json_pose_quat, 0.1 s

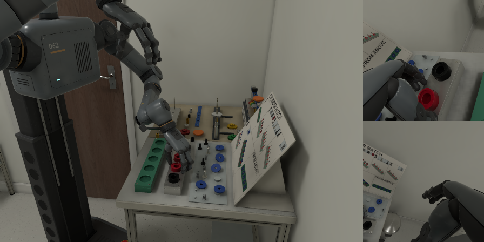R 469 -84 489, 0 0 -100, 100 0 0, 96, tips 17 -13 122, 29 106 123, 6 107 125, -18 107 121. L 500 76 48, 0 0 -100, -97 25 0, 56, tips 17 -11 124, 27 -83 125, 6 -83 124, -13 -40 67. Base. Camera 907 -680 645, -41 80 -43, 89 46 0
{"right": {"position": [0.469, -0.084, 0.489], "rotation": [0.000, 0.707, 0.707, 0.000], "gripper": 0.096, "thumb": [0.017, -0.013, 0.122], "index": [0.029, 0.106, 0.123], "middle": [0.006, 0.107, 0.125], "ring": [-0.018, 0.107, 0.121]}, "left": {"position": [0.500, 0.076, 0.048], "rotation": [0.000, -0.612, 0.791, -0.001], "gripper": 0.056, "thumb": [0.017, -0.011, 0.124], "index": [0.027, -0.083, 0.125], "middle": [0.006, -0.083, 0.124], "ring": [-0.013, -0.040, 0.067]}, "base": [0.000, 0.000, 0.000]}

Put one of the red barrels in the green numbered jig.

{"right": {"position": [0.468, -0.084, 0.489], "rotation": [0.001, 0.707, 0.707, 0.001]}, "left": {"gripper": 0.052, "thumb": [0.017, -0.014, 0.124], "index": [0.027, -0.080, 0.125], "middle": [0.006, -0.080, 0.124], "ring": [-0.013, -0.040, 0.066]}}
